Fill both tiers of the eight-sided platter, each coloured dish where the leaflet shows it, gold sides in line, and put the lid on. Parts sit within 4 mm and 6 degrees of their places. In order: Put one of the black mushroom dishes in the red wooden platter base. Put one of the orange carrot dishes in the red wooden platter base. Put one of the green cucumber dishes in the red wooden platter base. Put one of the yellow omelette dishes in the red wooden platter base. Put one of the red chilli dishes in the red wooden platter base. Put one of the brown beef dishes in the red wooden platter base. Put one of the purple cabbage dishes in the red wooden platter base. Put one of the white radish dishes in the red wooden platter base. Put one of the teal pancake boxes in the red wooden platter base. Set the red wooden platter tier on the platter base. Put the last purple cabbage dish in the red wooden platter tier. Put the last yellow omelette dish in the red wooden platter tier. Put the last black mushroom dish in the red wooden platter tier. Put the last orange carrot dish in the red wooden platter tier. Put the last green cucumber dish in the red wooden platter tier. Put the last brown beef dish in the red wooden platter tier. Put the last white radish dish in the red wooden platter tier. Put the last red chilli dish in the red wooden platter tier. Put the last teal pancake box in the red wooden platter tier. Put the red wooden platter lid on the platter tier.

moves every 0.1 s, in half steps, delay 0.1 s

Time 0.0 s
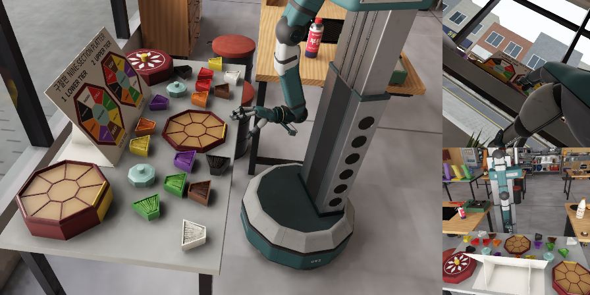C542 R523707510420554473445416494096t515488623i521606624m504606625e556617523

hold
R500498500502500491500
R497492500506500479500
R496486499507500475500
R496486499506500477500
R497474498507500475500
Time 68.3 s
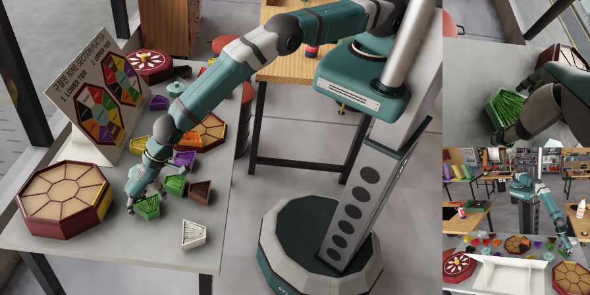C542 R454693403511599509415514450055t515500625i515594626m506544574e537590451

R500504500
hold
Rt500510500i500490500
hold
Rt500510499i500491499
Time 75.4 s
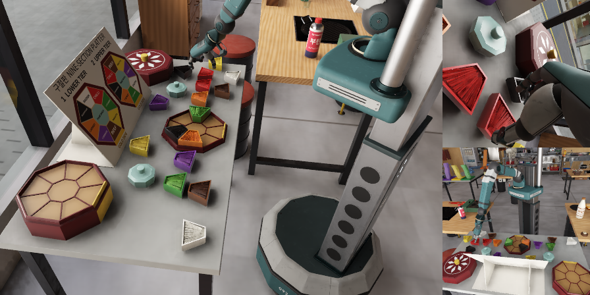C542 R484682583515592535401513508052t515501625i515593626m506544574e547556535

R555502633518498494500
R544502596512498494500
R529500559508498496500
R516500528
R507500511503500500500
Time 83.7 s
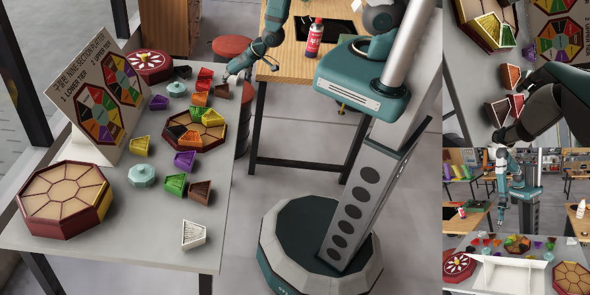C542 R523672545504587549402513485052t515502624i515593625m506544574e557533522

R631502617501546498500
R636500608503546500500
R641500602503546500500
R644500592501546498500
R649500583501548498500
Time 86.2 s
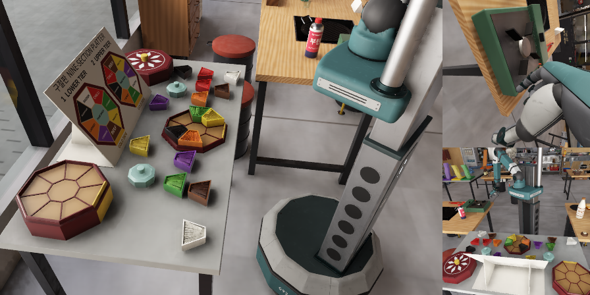C542 R690672580549586486500516599052t515501624i515593625m506544574e653535542

hold
hold
hold
B500500503
B500500509
B500500517
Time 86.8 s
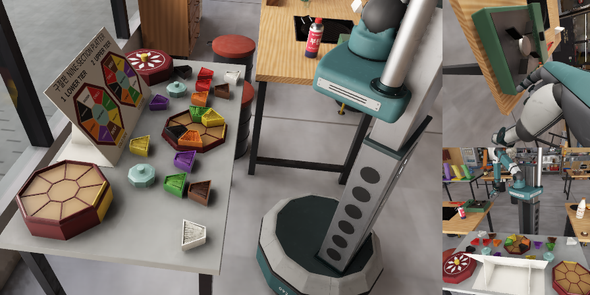C542 R690672580549586486500516599052t515501624i515593625m506544574e654535542

B500500525
R499500502 B500500531
B500500537
B500500544
B500500551
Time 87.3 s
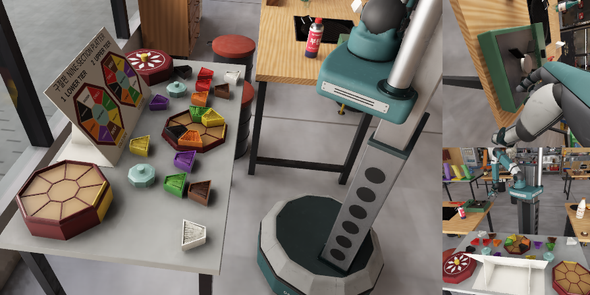C542 R677672588551586493488516598052t515501624i515593625m506544574e646535545

B500500556
B500500560
B500500566
B500500570
R497500500 B500500575
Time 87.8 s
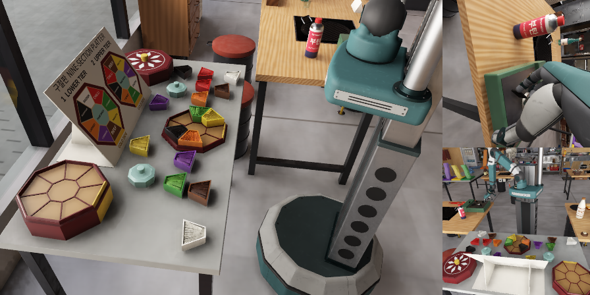C542 R655672596551586503468516594052t515501624i515593625m506543574e634535548

B500500577
B500500581
B500500583
R500498500501498498500 B500500585
B500500587
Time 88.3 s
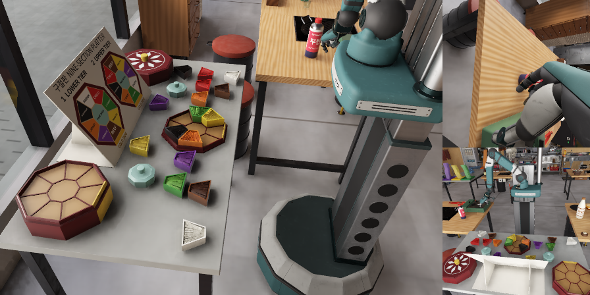C542 R620672600548586518443516580052t515501624i515593625m506544574e615535549

R500500500500500500500 B500500589
B500500587
B500500587
B500500586
B500500586
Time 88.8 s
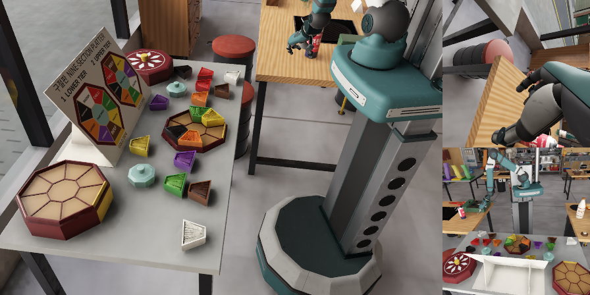C542 R583672593540586532420516558052t515501624i515593625m506544574e594535543

B500500583
B500500581
B500500577
B500500573
B500500569
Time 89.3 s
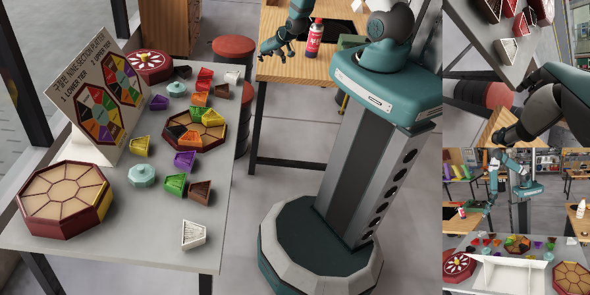C542 R552672577529586543407516532052t515501624i515593625m506543574e577535531

B500500564
B500500559
B500500553
B500500548
R500500500 B500500542
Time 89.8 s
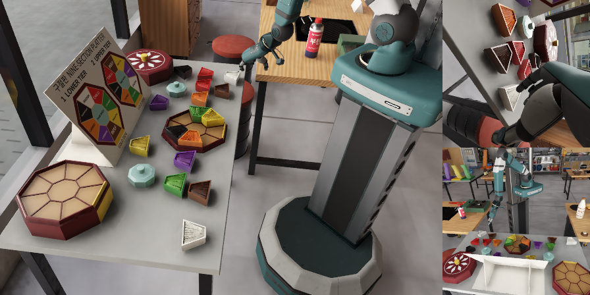C542 R533672559519586548402516511052t515501624i515593625m506544574e567535519

B500500535
B500500529
B500500522
R502500501 B500500514
B500500507
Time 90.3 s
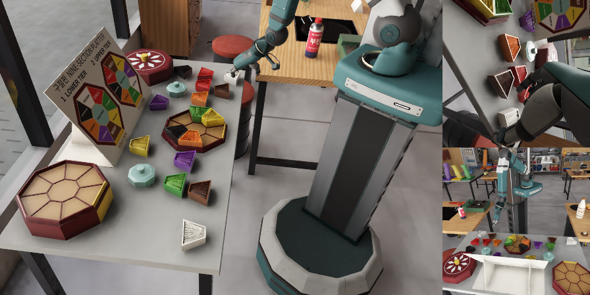C542 R525672548514586550401516500052t515501624i515593625m506544574e563535512

B505500500
B517500493
B533499486
B546499481
B554499479
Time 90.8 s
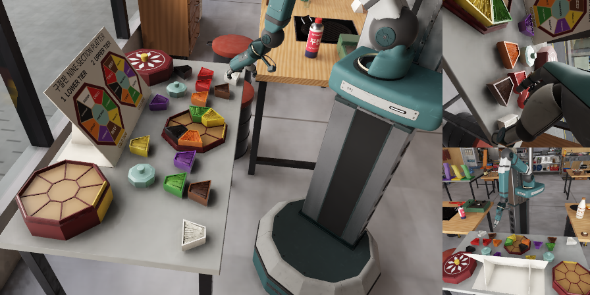C542 R519672542515586549401516503052t515501624i515593625m506544574e556535505

B556499478
B552499478
B541499483
B527500489
hold
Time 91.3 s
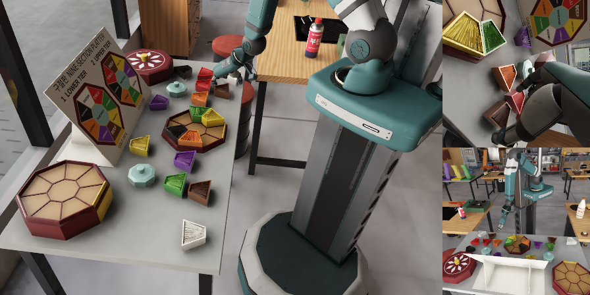C542 R508672532518586548402516509052t515501624i515593625m506544574e543535493

hold
hold
hold
hold
hold
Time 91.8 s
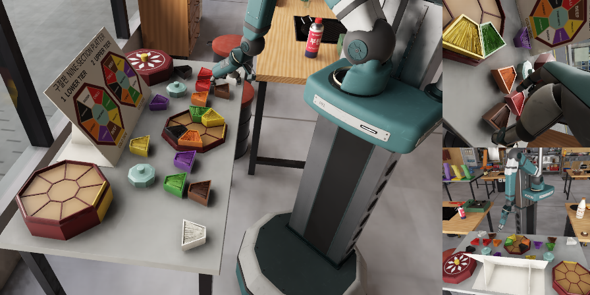C542 R507672531518586548402516509052t515501624i515593625m506544574e541535492

hold
hold
R474506530
R448514566501500498500
R421530599
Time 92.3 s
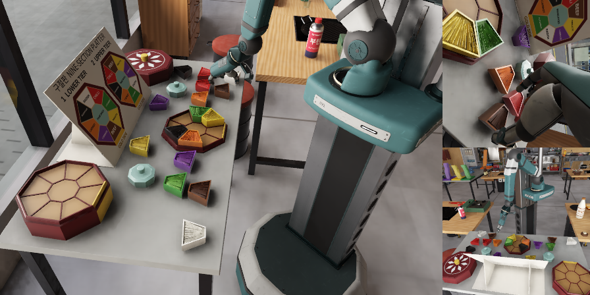C542 R504673536519586548402516510052t515501624i515593625m506544574e541536492

R410542610501500498500
R416540599501500498500
R432532579
R461518546
R485506516
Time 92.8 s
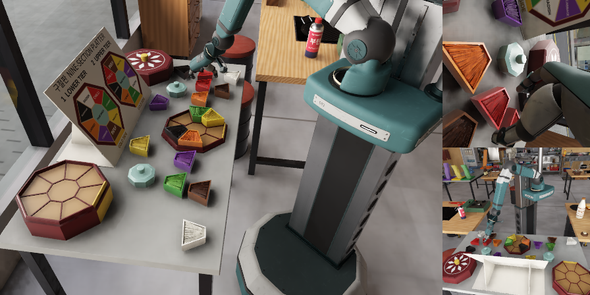C542 R484683561520585548402518510052t515501624i515593625m506544574e534556502

hold
hold
hold
hold
R500518500
R500536500
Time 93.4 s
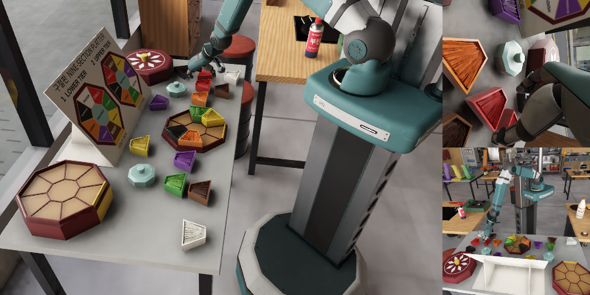C542 R484683561520585549402517510052t515501624i515593625m506544574e533557502

R502544501498500499500
R500540503
R500532500
R500522500
hold
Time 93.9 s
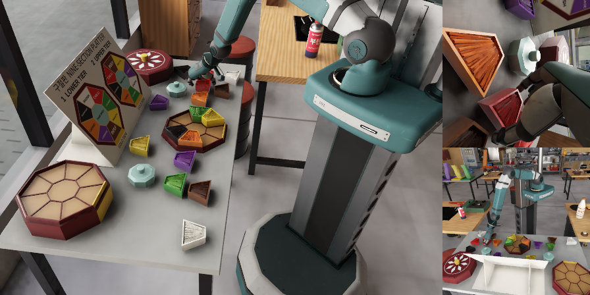C542 R484692561520585548402518510052t515501624i515593625m506544574e532564504

hold
hold
Rt500512500i500487500
Ri500486500
Rt500512500i500487500
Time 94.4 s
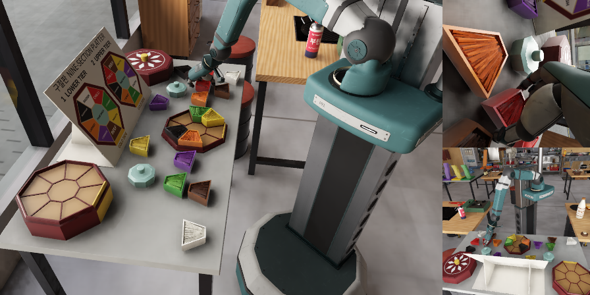C542 R484693561520585548402518510043t515507624i515586625m506544574e531565505

Rt500499500i500499500
Rt500503500i501496500m500500499
Rt500506500i501493500m500500497
hold
Rt500507500m500500497
Rm500500497
Rm500500497
Ri501493500m500500497
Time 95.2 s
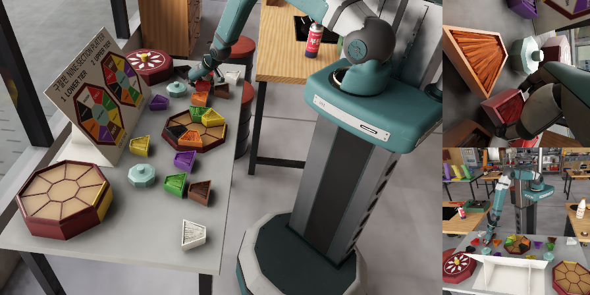C542 R484693561520585549402518510038t515510625i515582625m506544570e531565505

R500500500493508502500
R499500504479524504500m500500497
R499498507469538506500
R500498510464550510500
R500500510464558513500t501507500m500501498
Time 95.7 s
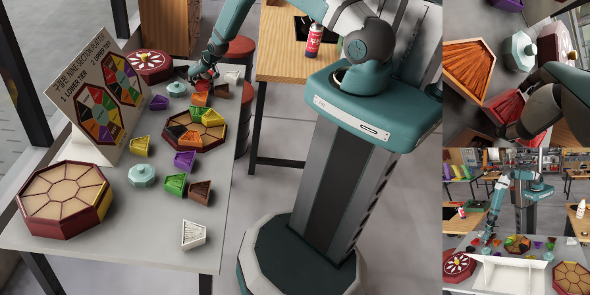C542 R484693561525592530405517527038t515510625i515581626m506544566e532565505

R501500508468560515500
R504500508471562518500
R507500508475564518500
R507502508478564521500
R506502505481562523500
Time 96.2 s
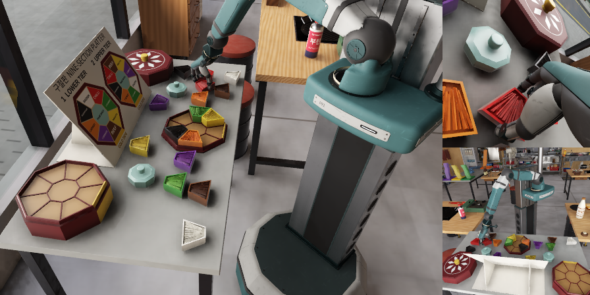C542 R484693562515598491430517570038t515510625i515581626m506545564e534567508

R508502503483562525500
R510502503483562528500
R509504502486560530500
R508504499489558533500
R510504497492552532500
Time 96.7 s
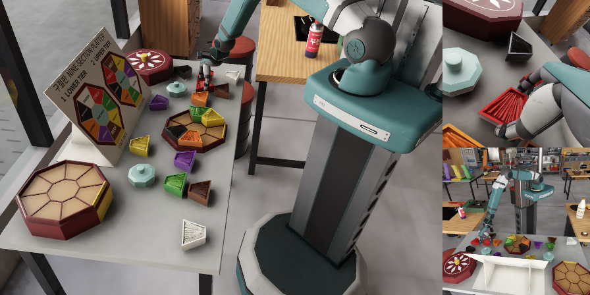C542 R484694562481595477473517595038t515510625i516581626m506545564e536566509

R510504497496544530500t502507499i499494499
R505494497498528522500
R501476496499510507500
R493454492501492496500
R489438488502478484500
